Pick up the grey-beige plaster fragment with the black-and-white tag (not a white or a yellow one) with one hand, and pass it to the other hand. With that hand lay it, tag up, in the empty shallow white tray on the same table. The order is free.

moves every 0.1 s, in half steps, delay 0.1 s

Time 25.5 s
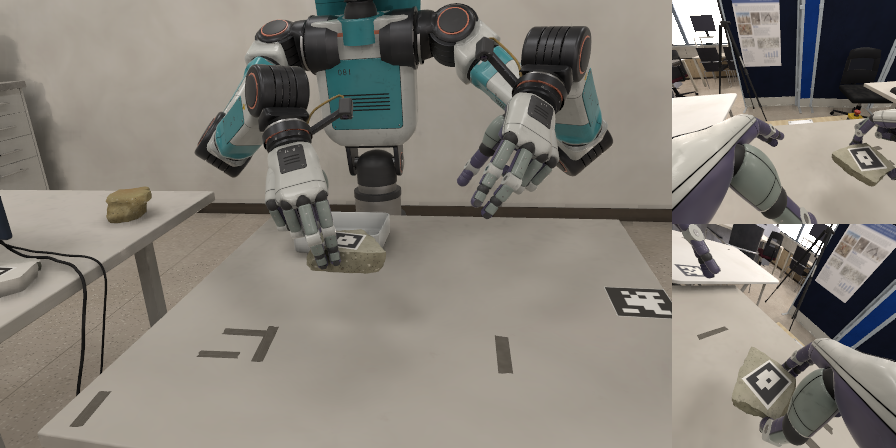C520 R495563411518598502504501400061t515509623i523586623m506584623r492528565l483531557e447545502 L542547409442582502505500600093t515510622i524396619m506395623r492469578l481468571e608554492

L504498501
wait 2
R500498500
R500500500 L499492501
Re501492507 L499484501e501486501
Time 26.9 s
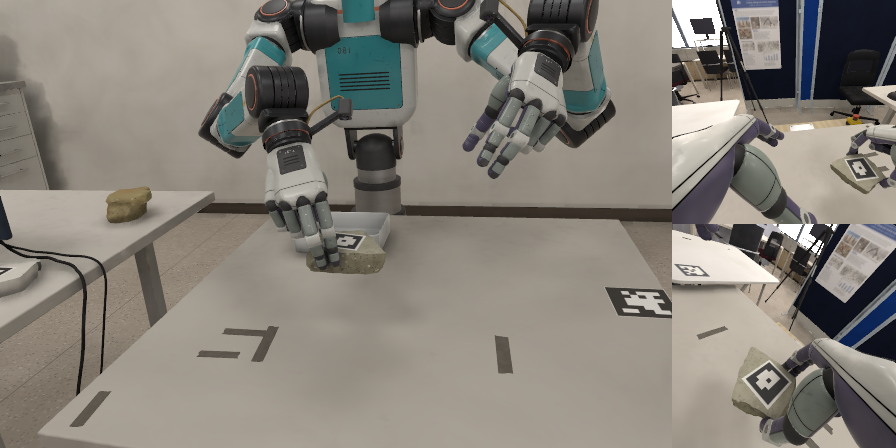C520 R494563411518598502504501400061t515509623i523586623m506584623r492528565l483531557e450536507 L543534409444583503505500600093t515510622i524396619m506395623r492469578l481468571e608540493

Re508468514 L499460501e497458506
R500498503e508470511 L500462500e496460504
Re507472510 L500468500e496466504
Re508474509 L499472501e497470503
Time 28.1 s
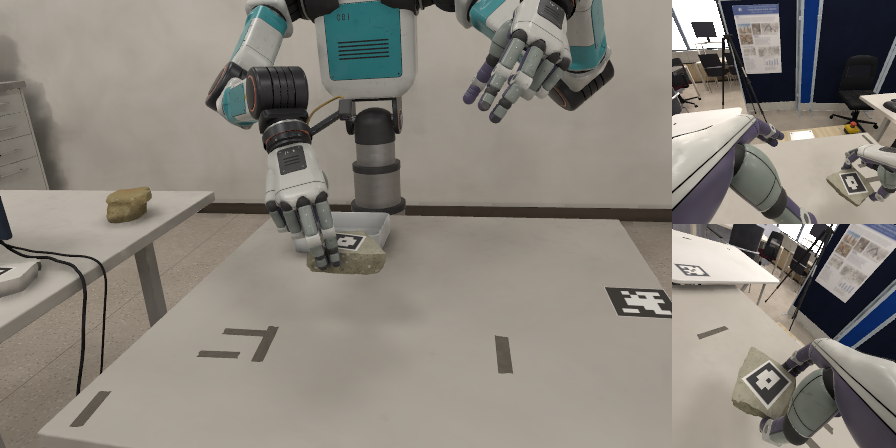C520 R494563411518598502504501400061t515509623i523586623m506584623r492528565l483531557e454524511 L543520409444583503505500600093t515510622i524396619m506395623r492469578l481468571e607524495

R500496517500496500500
R501498530499492499500
R501496541499488499500
R503496554500484500500
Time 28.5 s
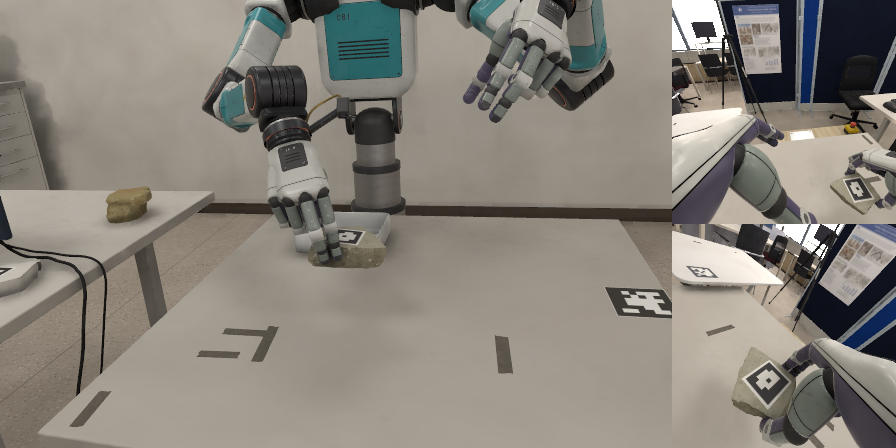C520 R495563416518598502509500400061t515509623i523586623m506584623r492528565l483531557e451526513 L543520409444583503505500600093t515510622i524396619m506395623r492469578l481468571e607524495

R504496564500482500500
R504496569501480499500
R503496574501476499500
R503498576501474499500
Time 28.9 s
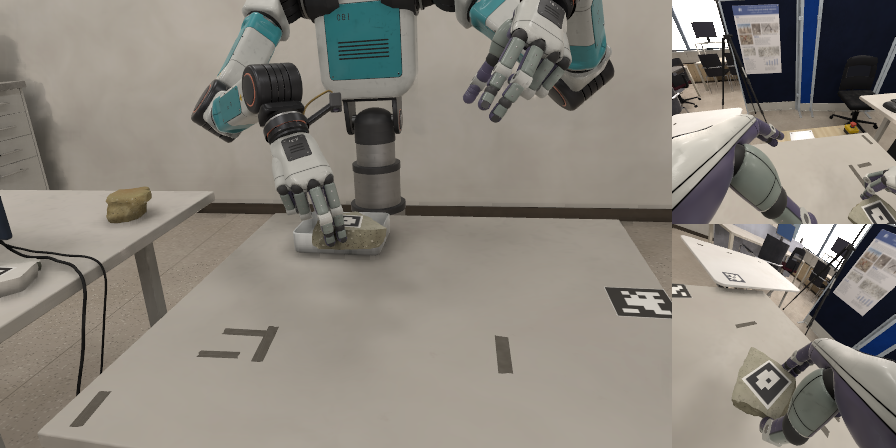C520 R495563428518598504521500402061t515509623i523586623m506584623r492528565l483531557e443532521 L543520409444583503505500600093t515510622i524396619m506395623r492469578l481468571e607524495

R503500579503472497500
R501500578503470497500
R501502578501470499500
R504502575501470499500
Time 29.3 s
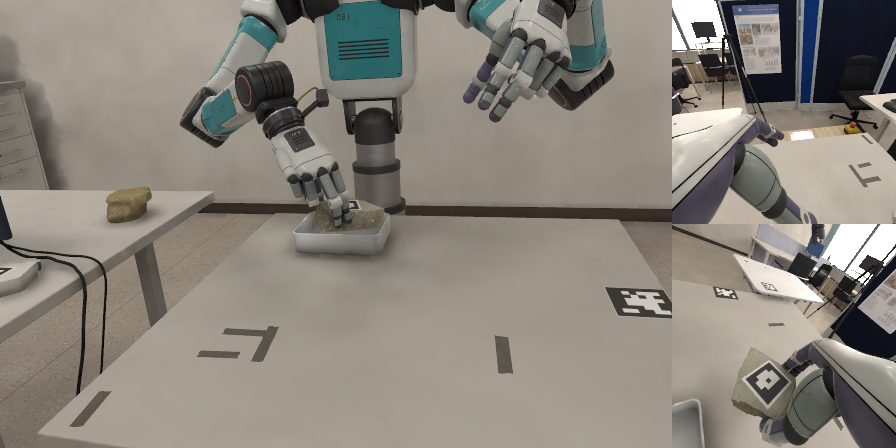C520 R496563446517598508541500409061t515509623i523586623m506584623r492528565l483531557e434536531 L543520409444583503505500600093t515510622i524396619m506395623r492469578l481468571e607524495

R504504569501468499500t502533492i500479499m499481496r500501498e466498531
R503506565501468499500
R501506558503470497500
R503508551503470497500
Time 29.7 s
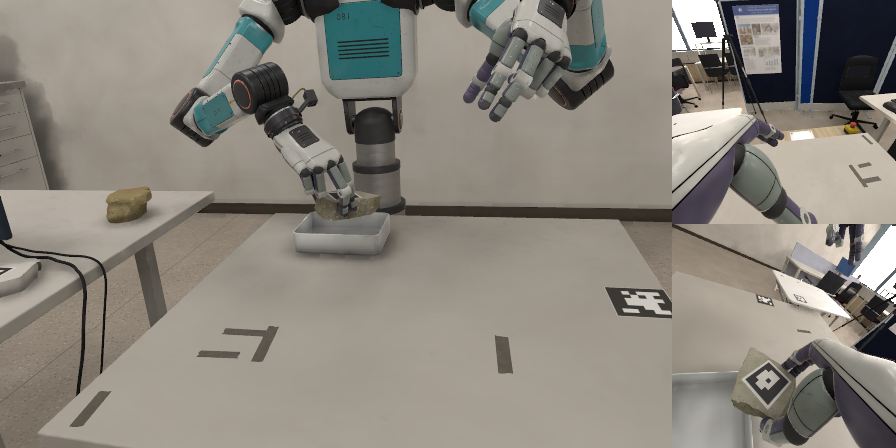C520 R496565464515598513564500423061t515509623i524586623m506584623r492529564l483531556e427537538 L543520409444583503505500600093t515510622i524396619m506395623r492469578l481468571e607524495

R503510545501472499500
R503510540501474499500
R504510533501476499500
R504510527501478499500
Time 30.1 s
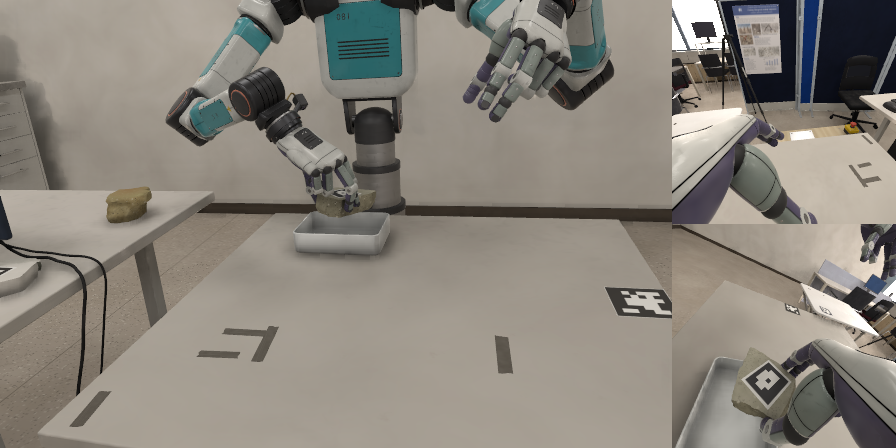C520 R497567473513598516579500438060t515509623i524586623m506584623r492529564l483531556e423537542 L543520409444583503505500600093t515510622i524396619m506395623r492469578l481468571e607524495

R503510523501480499500
R503510517501484499500
R504508513500488500500
R504506510500490500500
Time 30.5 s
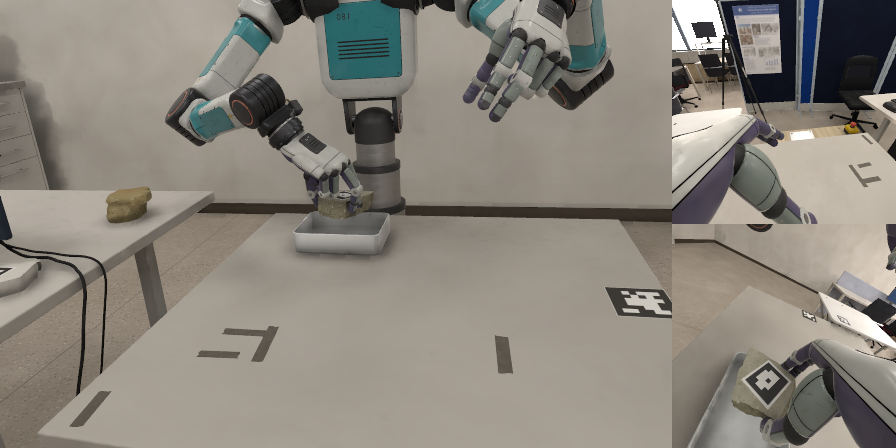C520 R497570478511598519586500450060t515509623i524586623m506584623r492529564l483531556e423537543 L543520409444583503505500600093t515510622i524396619m506395623r492469578l481468571e607524495

R503504508
R501502504503498500500
R500500503
R501500501500500500500
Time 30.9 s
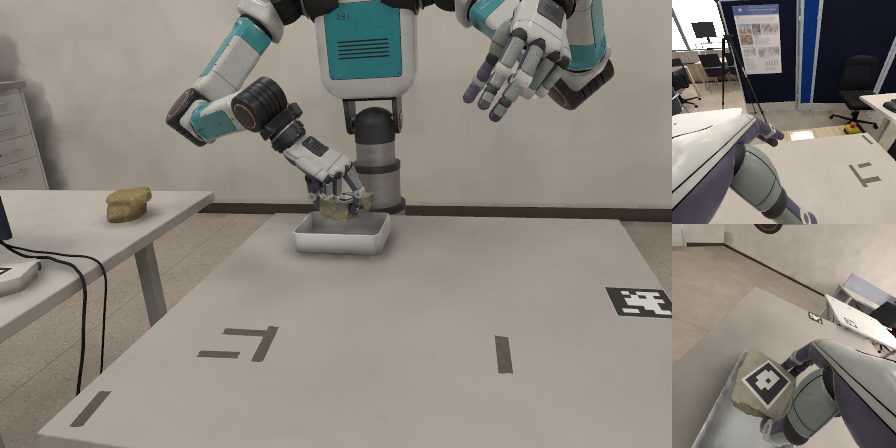C520 R498571479510598520588500453060t515509623i524586623m506584623r492529564l483531556e423537543 L543520409444583503505500600093t515510622i524396619m506395623r492469578l481468571e607524495

Rt504533492i498479499
hold
hold
hold
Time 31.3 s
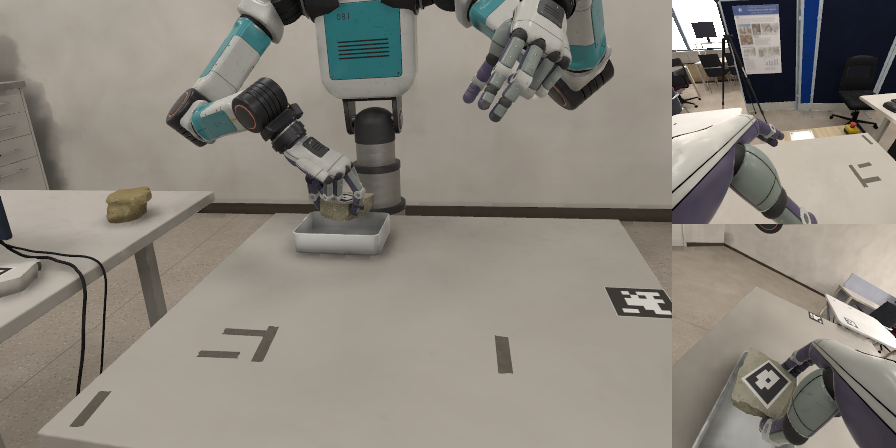C520 R498572479510598520588500453060t516509623i524586623m506583623r492529564l483531556e423537543 L543520409444583503505500600093t515510622i524396619m506395623r492469578l481468571e607524495

R500500500
R500504500
R500508500501500499500
R500508500
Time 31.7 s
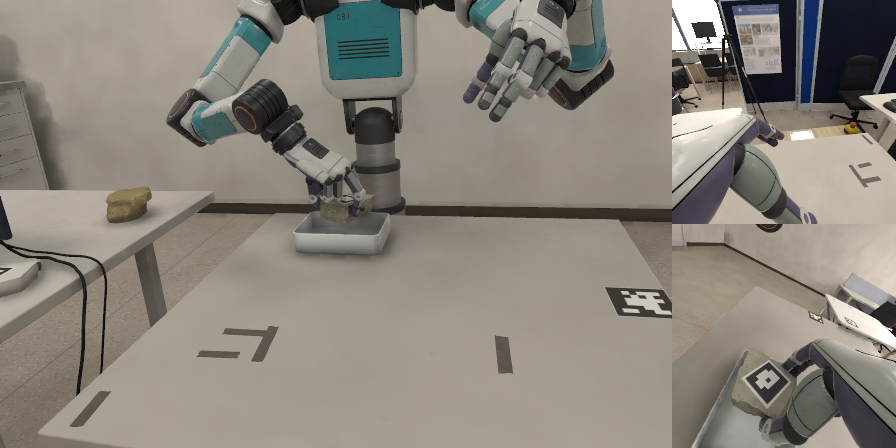C520 R498573479510598520588500453060t516509623i524586623m506583623r492529564l483531556e423537543 L543520409444583503505500600093t515510622i524396619m506395623r492469578l481468571e607524495

R500508500500500497500
R500508500
R499508501501500499500
R500510500
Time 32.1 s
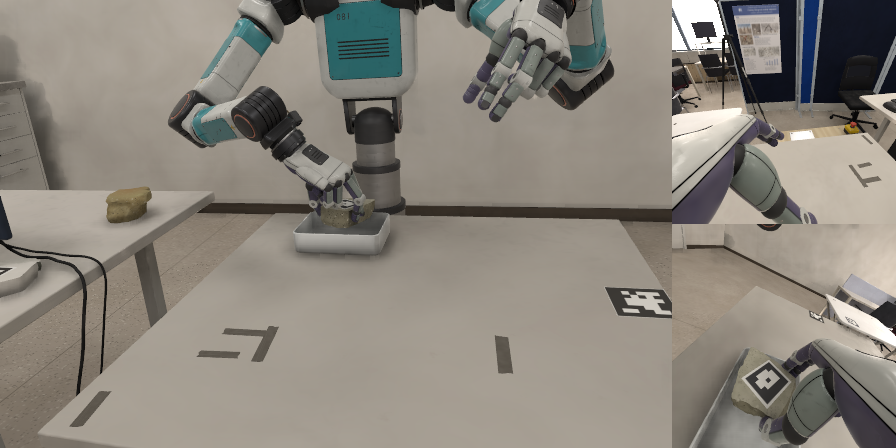C520 R498575479512597520588499453060t516509623i524586623m506583623r492529564l483531556e424538544 L543520409444583503505500600093t515510622i524396619m506395623r492469578l481468571e607524495

R500510500501500499500
R500508500t501533492
R500508500
R500510500501500499500
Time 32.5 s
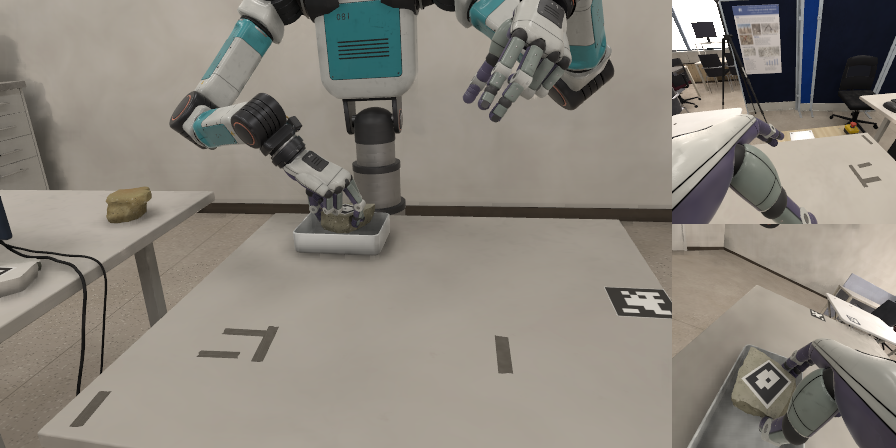C520 R498577479512597521588499453060t516509623i524586623m506583623r492529564l483531556e424539544 L543520409444583503505500600093t515510622i524396619m506395623r492469578l481468571e607524495

R501510501
R501508501
R500508500
R500508500
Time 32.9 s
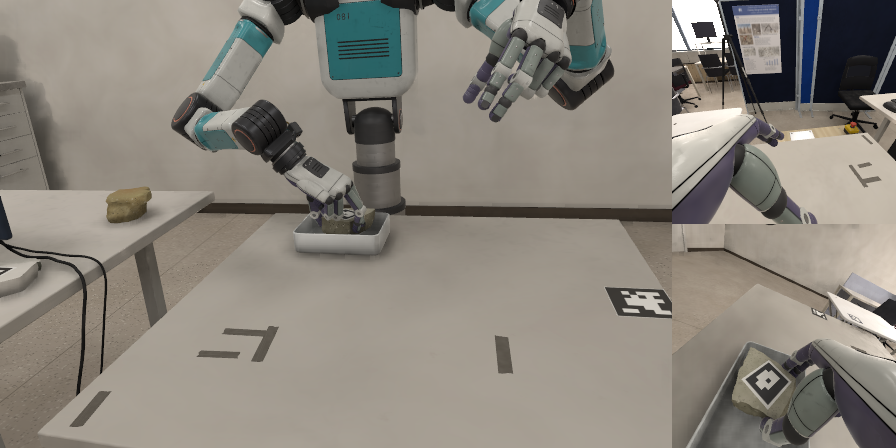C520 R498580479513597522588499453060t515509623i524586623m506584623r492529564l483531556e425540545 L543520409444583503505500600093t515510622i524396619m506395623r492469578l481468571e607524495

R499508501
R497508500
R499510499
R500510500
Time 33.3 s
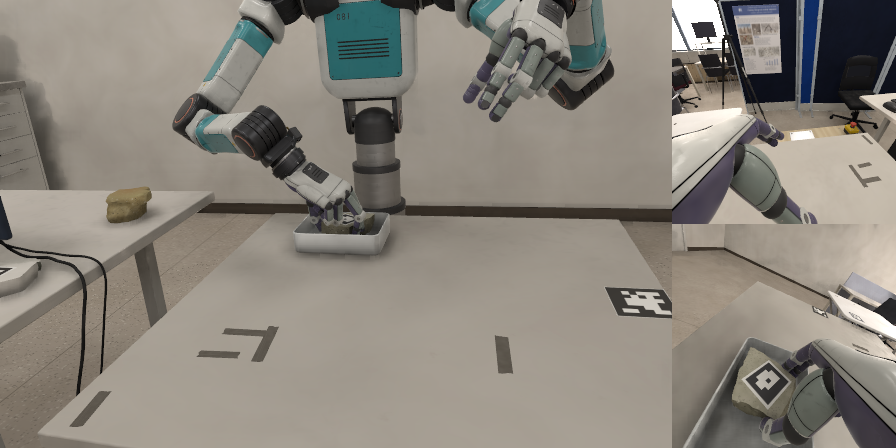C520 R498582479513597522588499453060t515509623i524586623m506584623r492529564l483531556e425540545 L543520409444583503505500600093t515510622i524396619m506395623r492469578l481468571e607524495

R500508500
R500506500
R501506501
hold
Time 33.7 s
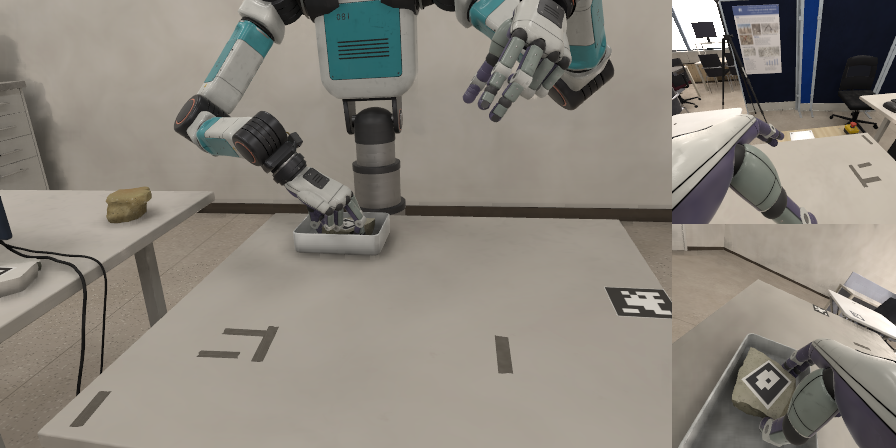C520 R498585479513597521588498453060t515509623i524586623m506584623r492529564l483531556e426541546 L543520409444583503505500600093t515510622i524396619m506395623r492469578l481468571e607524495

R499500501
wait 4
Rt502520497i499487500m500488498
Rt500504500i500498500m500498500r500500499
Rt500499500i500501500m500501500r500500499l500500499
Rr499500500l499500500
Rt500499500i500501500m500501500r499500500l500500501
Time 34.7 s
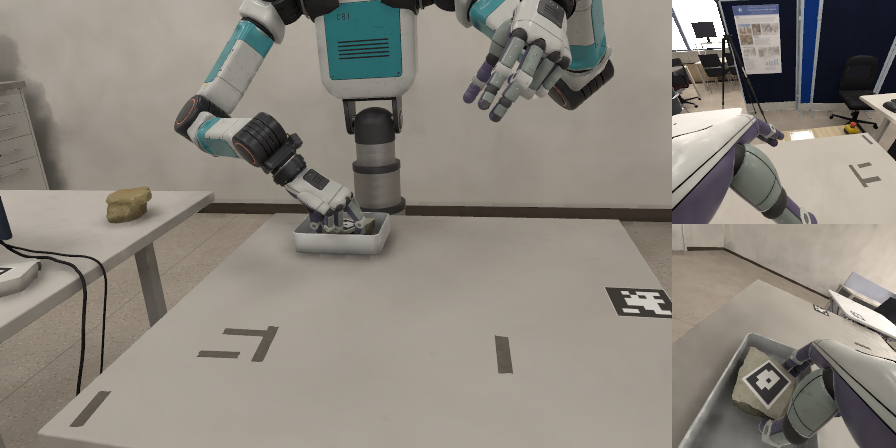C520 R498585479513597521588498453064t515507623i524588623m506585623r492529564l483531556e426541546 L543520409444583503505500600093t515510622i524396619m506395623r492469578l481468571e607524495

Rr500500501l500500501
Rt500497500i500503500m500504500r501500500l501500500
Rt500494500i500507499m500508500r500500504l501500505
Rt500494499i500508498m500509499r500499506l500500509
Ri500504499r499501509l500499508
Rm500502500l500501507
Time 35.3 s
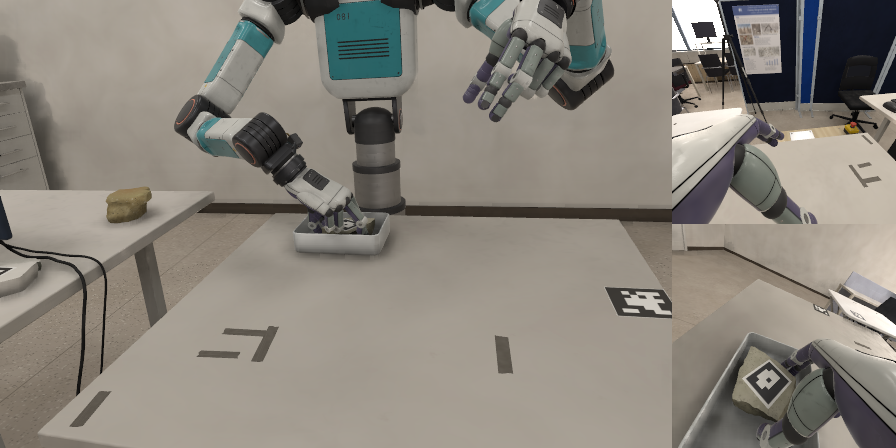C520 R498585479513597522588499453077t515501623i524594622m506593623r492529568l483531560e426541546 L543520409444583503505500600093t515510622i524396619m506395623r492469578l481468571e607524495

Ri500499500r499502505
R501498501l500502505
R501492501r500501503l500501502
R500486500r500501502l500501502
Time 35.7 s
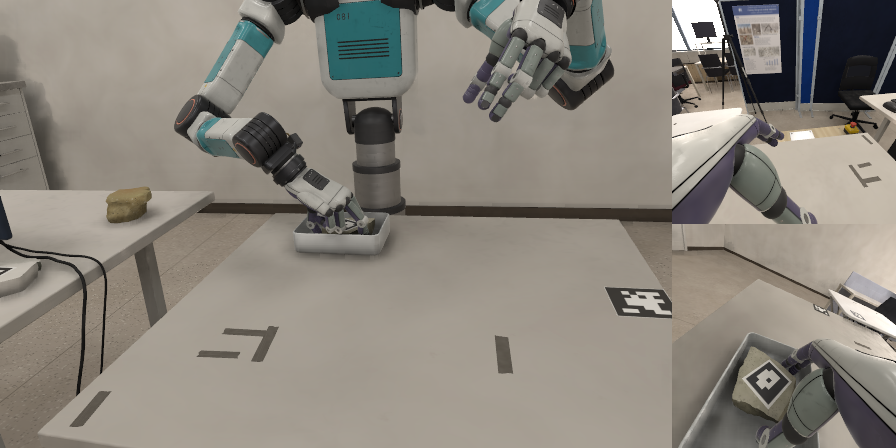C520 R498585479513597522588499453080t515500622i524595621m506595623r491530576l482532567e426541546 L543520409444583503505500600093t515510622i524396619m506395623r492469578l481468571e607524495

R499478499l500501502
R500468500
R500460500
R499454501t500499500i500501500m500501500l500500501
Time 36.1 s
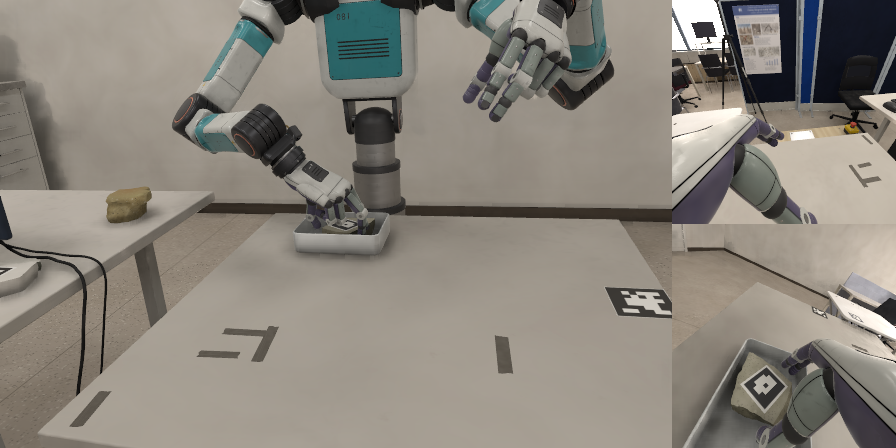C520 R498580479513597522588499453080t515500622i524595621m506595623r491532578l482533570e425540545 L543520409444583503505500600093t515510622i524396619m506395623r492469578l481468571e607524495

R496452501t500496500i500504499m500505500
R494450500t500492500i500507498m500508499
R492446500t500491500i500507498m500509500
R486446500500504500500
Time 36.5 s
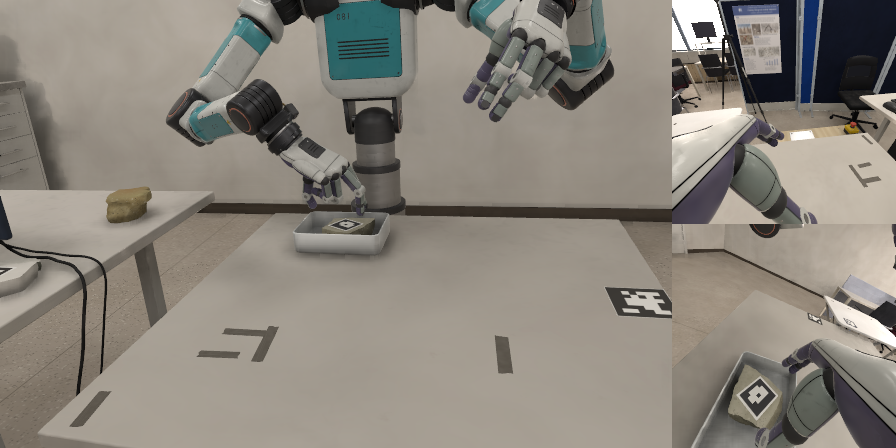C520 R497571479513597521588499453085t515498622i524597621m506598623r491532578l482533570e423537543 L543520409444583503505500600093t515510622i524396619m506395623r492469578l481468571e607524495

R477448500499508501500
R470452501499512501500
R463454500499516501500
R456456498497520503500
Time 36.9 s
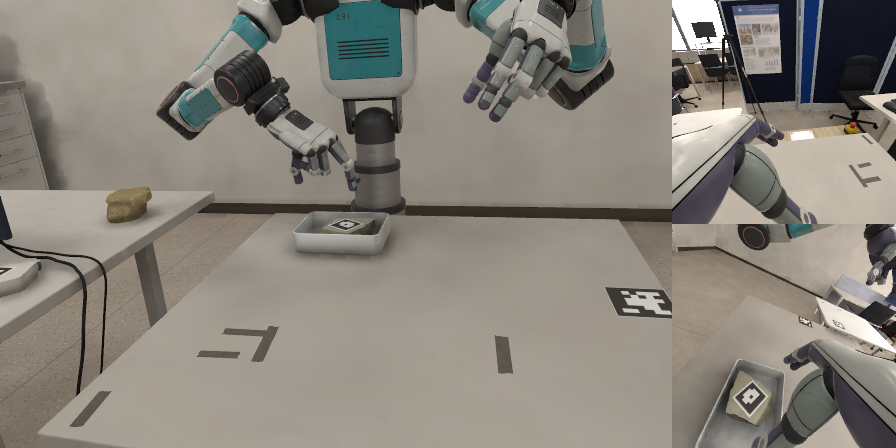C520 R492558479513597520585499448093t515490622i524603619m506605623r491532578l482533570e418533543 L543520409444583503505500600093t515510622i524396619m506395623r492469578l481468571e607524495

R448460498497522503500
R445466498499522504500
R442474496499522504500
R442478493497520503500
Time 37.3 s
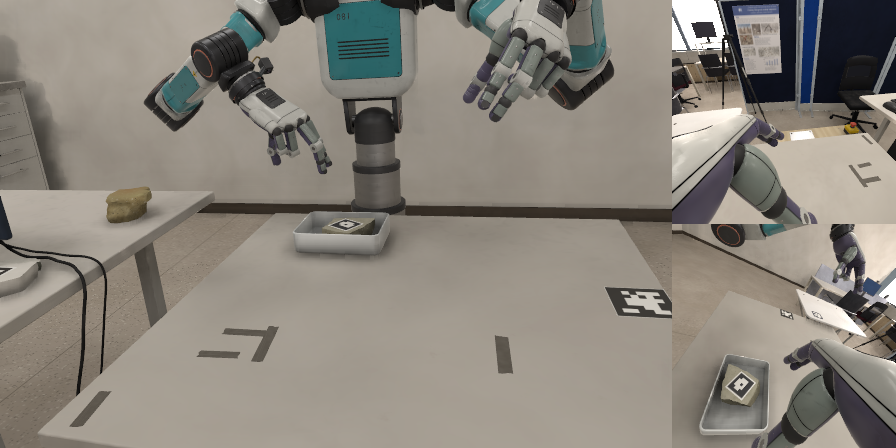C520 R483550478514598516577499436093t515490622i524603619m506605623r491532578l482532570e411528548 L543520409444583503505500600093t515510622i524396619m506395623r492469578l481468571e607524495

R448484496497518503500
R456490498499514504500
R467494501500510503500
R480498503500506500500
